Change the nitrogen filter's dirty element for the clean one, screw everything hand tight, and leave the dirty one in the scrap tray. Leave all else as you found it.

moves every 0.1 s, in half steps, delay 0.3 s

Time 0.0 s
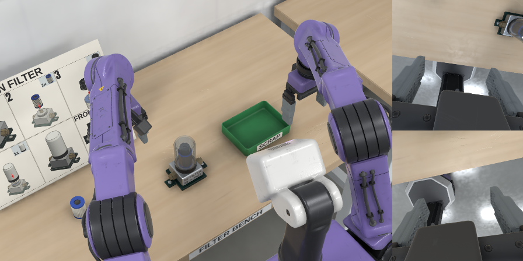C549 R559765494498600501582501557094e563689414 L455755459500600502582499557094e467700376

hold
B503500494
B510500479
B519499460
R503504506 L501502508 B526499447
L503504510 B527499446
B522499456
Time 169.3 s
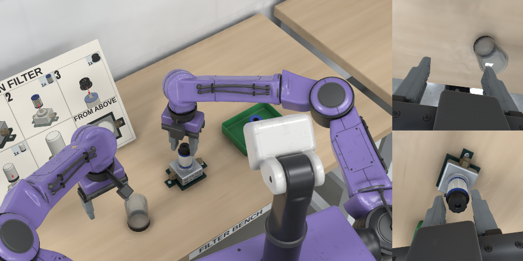C549 R488799497500600498405501532041e567736474 L444793449500600502582499557078e420711373

R500500500500500500460
hold
hold
hold
hold
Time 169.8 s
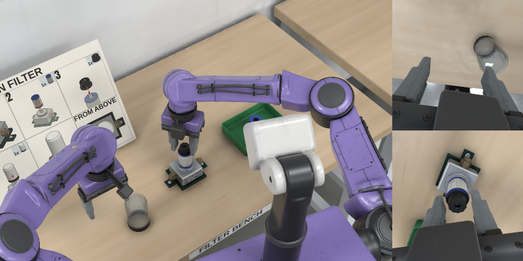C549 R488799497500600498405501531027e567736474 L444793449500600502582499557078e420711373

hold
R498500500500542500500e500494498
R498500500500584500500
R498500500500618500500
R498500500500628500500e490464481
R498500498500630500500
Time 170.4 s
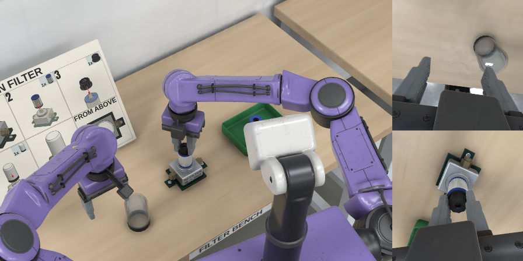C549 R488799497500600498409501541026e567735474 L444793449500600502582499557078e420711373

R498500498500630500500e486466479
R498500498500630500500
R498500498500630500500
R498500498500630500500e481468474
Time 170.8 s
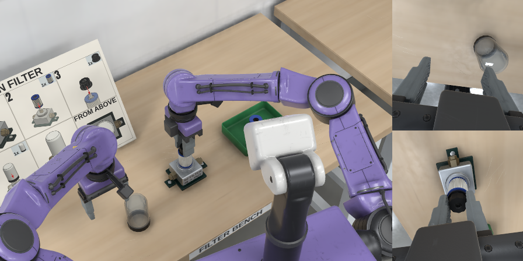C549 R488799496499600498459501591026e565729471 L444793449500600502582499557078e420711373

R498500498500624498500
R498500498500588498500
R498500498500548500500
hold
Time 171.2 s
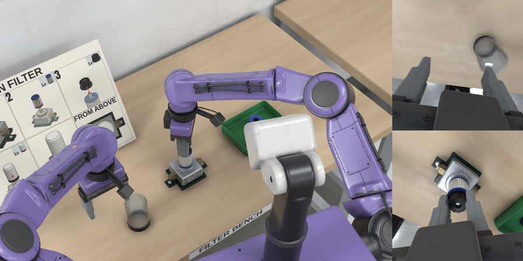C549 R488799495498600500531501595026e562723466 L444793449500600502582499557078e420711373

hold
hold
R498500498500512500500
R498500498500524500500
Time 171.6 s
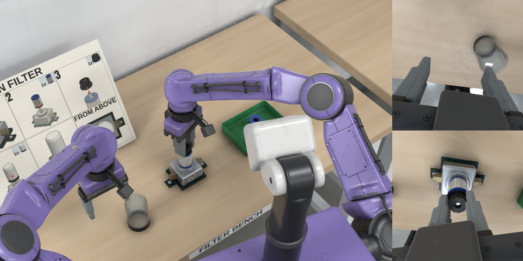C549 R488799495498600500558501581026e561722465 L444793449500600502582499557078e420711373

R498500498500536500500
R498500498500538500500
R498500498500540500500e493492495
R498500498500538500500
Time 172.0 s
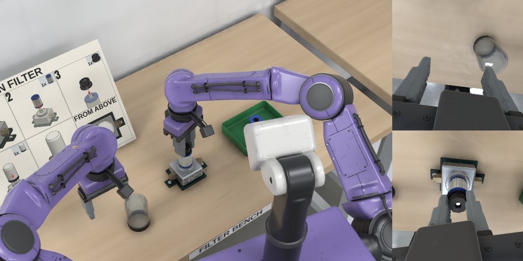C549 R488799495498600500565501576026e561721464 L444793449500600502582499557078e420711373

R498500498500528500500
hold
hold
hold
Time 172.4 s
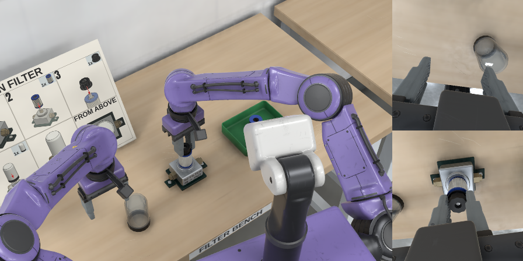C549 R488800495498600501580501560026e560719463 L444793449500600502582499557078e420711373

hold
R498500498500512500500
R498500498500524500500
R498500498500536500500
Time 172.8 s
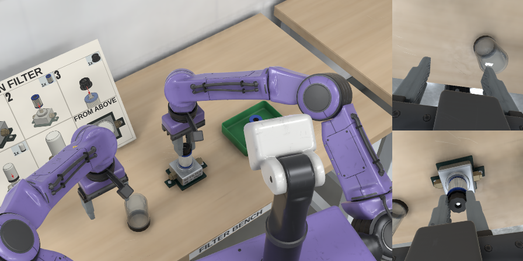C549 R488800495498600501583501556026e560719463 L444793449500600502582499557078e420711373

R498500498500540500500
R500500496500542500500
R500500496500538500500
R498500496500528500500
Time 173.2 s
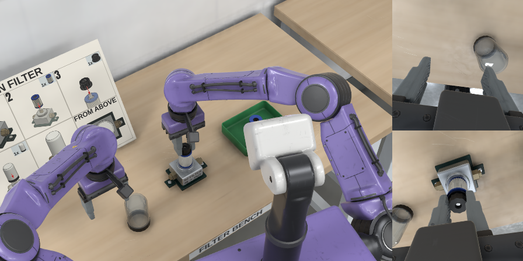C549 R487800495499600501591501542026e558718461 L444793449500600502582499557078e420711373

hold
hold
hold
hold
